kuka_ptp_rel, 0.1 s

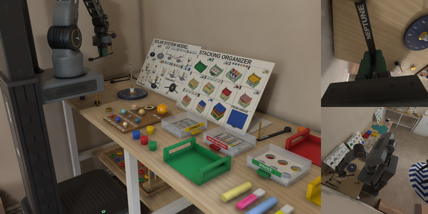R joints -40 19 123 0 38 9, 345 240 964, 0 0 -100, 51 -86 0, 12. Torso joints 545. Base. Camera -358 -1300 1285, 54 76 -37, 81 -59 -2

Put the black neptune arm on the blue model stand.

PTP_REL {A1 1.08, A2 -0.66, A3 0.14, A4 -0.57, A5 0.70, A6 -4.12}
GRIP(0.0)
